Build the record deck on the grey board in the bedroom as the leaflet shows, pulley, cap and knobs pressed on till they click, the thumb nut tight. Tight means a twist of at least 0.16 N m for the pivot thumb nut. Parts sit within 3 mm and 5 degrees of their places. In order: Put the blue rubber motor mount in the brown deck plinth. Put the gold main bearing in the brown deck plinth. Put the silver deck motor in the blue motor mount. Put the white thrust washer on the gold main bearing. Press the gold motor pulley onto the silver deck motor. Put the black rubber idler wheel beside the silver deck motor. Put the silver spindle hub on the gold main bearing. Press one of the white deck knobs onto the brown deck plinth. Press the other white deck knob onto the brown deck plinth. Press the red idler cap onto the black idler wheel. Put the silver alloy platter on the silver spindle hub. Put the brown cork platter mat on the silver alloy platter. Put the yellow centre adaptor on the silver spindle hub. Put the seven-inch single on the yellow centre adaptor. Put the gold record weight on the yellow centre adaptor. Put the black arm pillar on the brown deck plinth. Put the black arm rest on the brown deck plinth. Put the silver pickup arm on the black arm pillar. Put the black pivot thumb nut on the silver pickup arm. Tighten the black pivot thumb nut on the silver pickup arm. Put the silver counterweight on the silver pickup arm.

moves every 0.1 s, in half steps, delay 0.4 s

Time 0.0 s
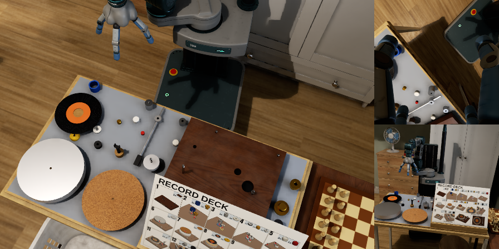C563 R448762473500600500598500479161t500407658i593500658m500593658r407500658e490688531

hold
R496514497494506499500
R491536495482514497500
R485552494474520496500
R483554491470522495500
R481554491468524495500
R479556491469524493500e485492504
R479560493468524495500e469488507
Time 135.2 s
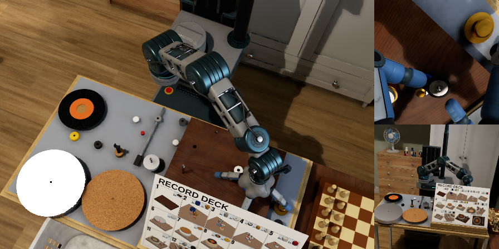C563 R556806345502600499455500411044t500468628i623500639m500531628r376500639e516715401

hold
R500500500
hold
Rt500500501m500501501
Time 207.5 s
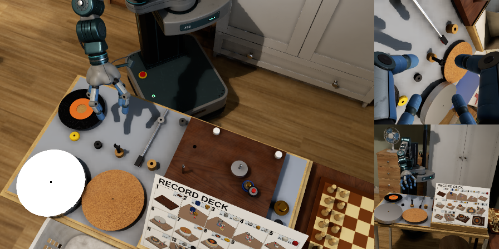C563 R440778409516578439453452426088t500447657i553500657m500554658r447500658e445690505

R400504452491510495500
R399502458488510496500
R409502464490510496500
R441500479
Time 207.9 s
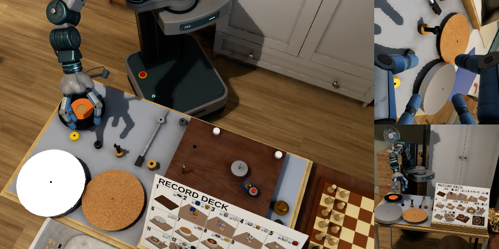C563 R416778398514573433445449434088t500447657i553500657m500554658r447500658e433698498

R477500492496502499500
hold
hold
R502500498500502500500
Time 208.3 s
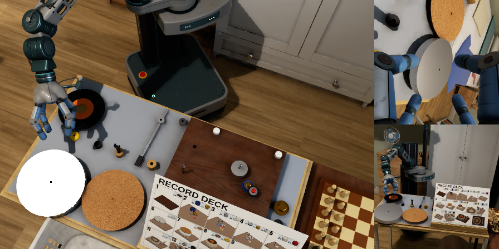C563 R395779389512568428439448441088t500447657i553500657m500554658r447500658e422709490

hold
R491504495
R468514485498502498500
R454526481496504497500
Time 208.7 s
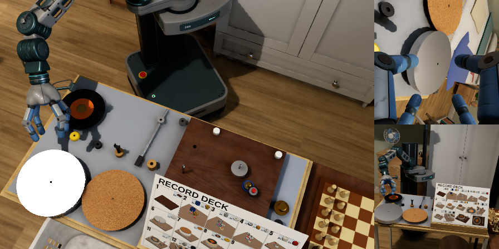C563 R392779388512567426438447442088t500447657i553500657m500554658r447500658e420711490

R462532484
R477526490
R488518496
R494510499
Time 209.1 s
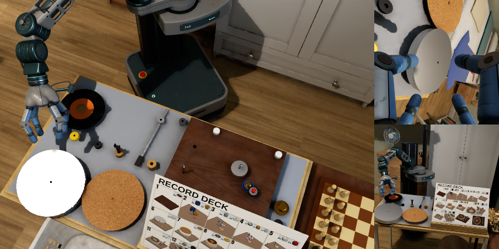C563 R390780386511566426437447443088t500447657i553500657m500554658r447500658e419714488

hold
hold
hold
R503522496
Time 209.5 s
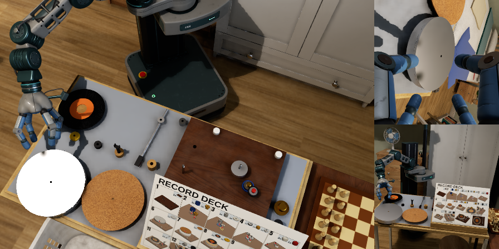C563 R384786384511566425436447444088t500447657i553500657m500554658r447500658e415721485

R507546493500498500500
R510560489
R507558491
R505550493e495532491
R505540495
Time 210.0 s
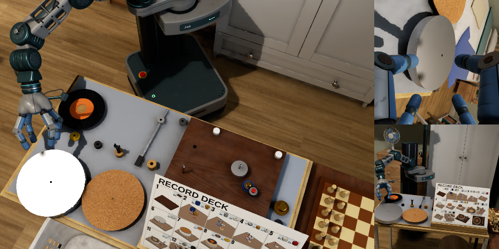C563 R384788384511565425436447444088t500447657i553500657m500554658r447500658e414722485

R503532496
R503526492
R502516484
R504508476
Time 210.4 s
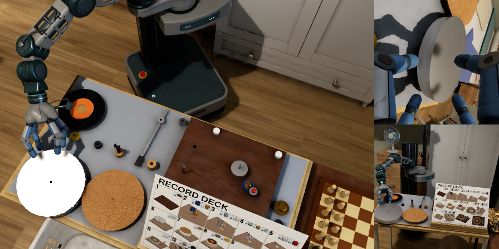C563 R385800382512566425437447444088t500447657i553500657m500554658r447500658e414729482

R506502473
R504500476
R503494480
R502488484
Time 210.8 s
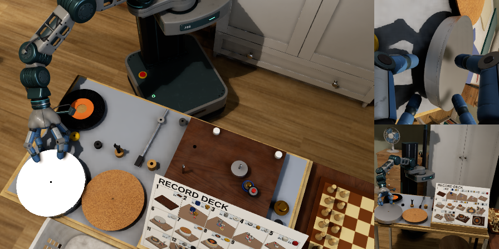C563 R386805380512565425437447444088t500447657i553500657m500554658r447500658e413733480

R502480490498500500500
R501470494494500501500
R500466498490500500500
R502466500484500498500r504500499
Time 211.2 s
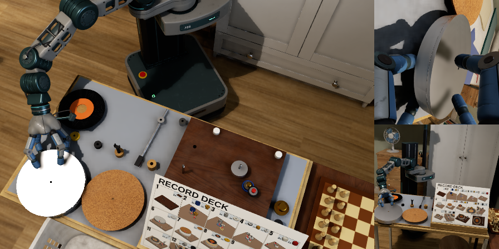C563 R387805375512566425437447444088t500447657i553500657m500554658r447500658e415737477

R500472500478500497500
R498476500476500498500r505500499
R500482498474500498500
R503488494474500496500t500501500
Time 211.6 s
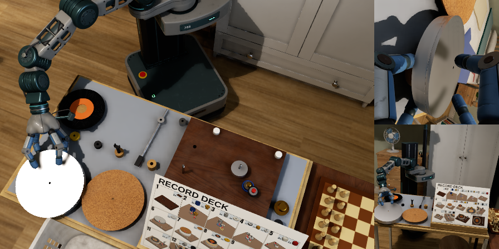C563 R387801373512563423436445446089t500446658i553500657m500554658r444500658e415735477

R503490492474500496500r505500500
R503494492476498496500
R503494496484498498500r505500500
Rr505500500
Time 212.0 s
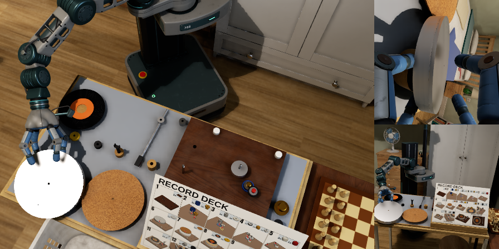C563 R387796373513549414435438456089t500446658i553500657m500554658r445500657e412735480

hold
Ri495500500m500495500r502500500
Rr501500500
Rm500495500r499500500
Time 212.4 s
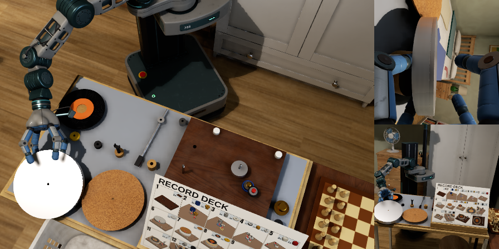C563 R387794372514535407433434465088t500446658i553500657m500554658r446500657e410740481

Ri495500500m500495500
Ri495500500m500494500
Ri495500500r501500500
Ri495500500m500494500r501500500
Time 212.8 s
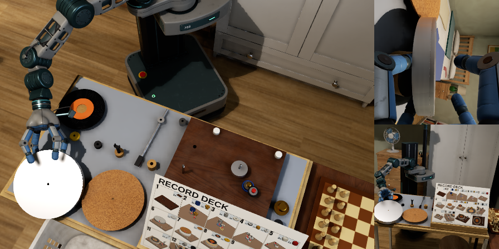C563 R387794372514534407433434466086t500446658i551500657m500551658r446500658e410740481

Ri495500500m500494500r501500500
Ri495500500m500494500r501500500
Ri495500500m500494500r501500500
Ri495500500m500494500r501500500
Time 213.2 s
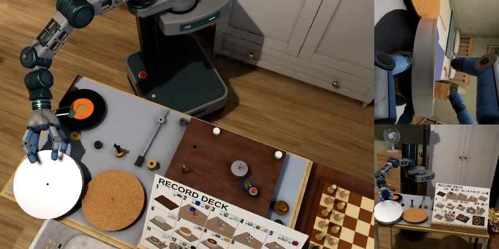C563 R387794371514534407433434466081t500446658i546500657m500546658r443500658e410740481

Ri495500500m500494500r501500500
Ri495500500m500494500r501500500
Ri495500500m500494500r501500500
Ri495500500m500494500r501500500
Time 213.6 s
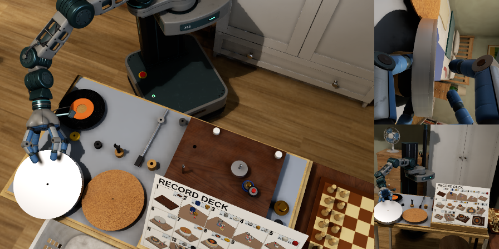C563 R387794371514534407433434466073t500447658i540500657m500539658r440500658e410740481

Ri495500500m500494500r501500500
Ri495500500m500494500r501500500
R502496498i495500500m500494500r501500500
Ri495500500m500494500r501500500
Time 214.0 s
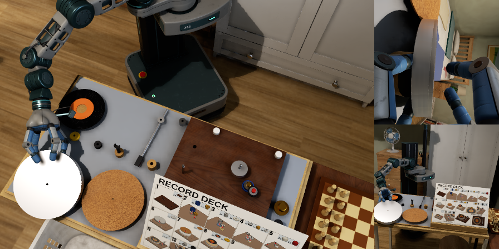C563 R387794371514534407433434466067t500447658i534500657m500532658r438500657e410740481

Ri495500500m500494500r501500500
Ri495500500m500494500r501500500
R500498500i495500500m500494500r501500500
Ri495500500m500494500r501500500
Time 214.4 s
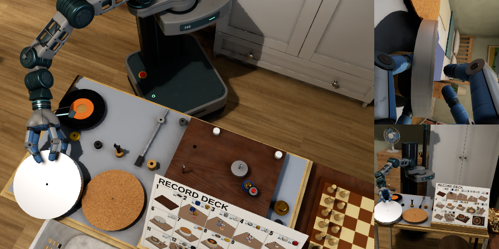C563 R387794371514534407433434466061t500447658i530500657m500526658r437500657e410740481

Ri495500500m500494500r501500500
Ri495500500m500494499
Ri495500500m500494499r501500500
Ri495500500m500494500
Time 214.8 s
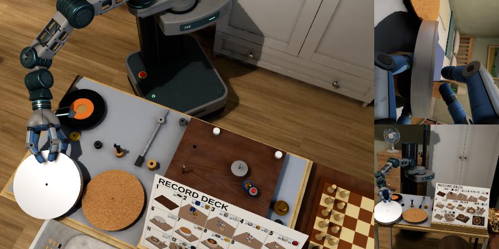C563 R387794371514534407433434466053t500447658i523500657m500519658r434500657e410740481

Ri495500500
Ri495500500m500495500r502500500
Ri495500500r502500501
Ri494500500
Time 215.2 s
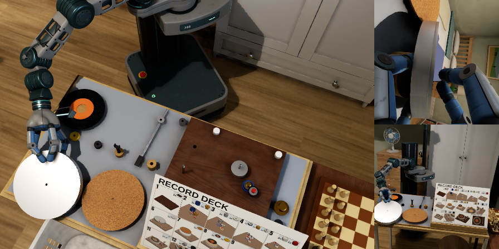C563 R387794371515534407433434466046t500447658i518500657m500512657r432500657e410740481

Ri493500499r502500500
Ri492500499r501500500
Rt500512498i481500489m500481489r520500500
Rt500525493i466500474m500466474r541500495
